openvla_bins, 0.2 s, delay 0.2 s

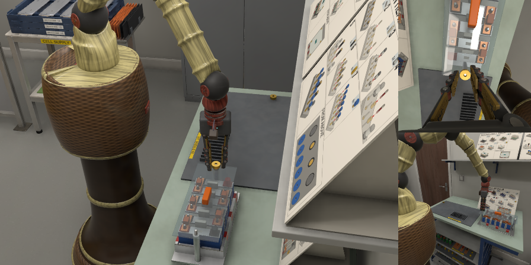R 54 92 1537, 4 80 59, -100 0 6, 30. Base. Camera 1136, -4 -80 -59

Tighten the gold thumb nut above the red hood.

128 128 128 128 128 128 29 128 128 128
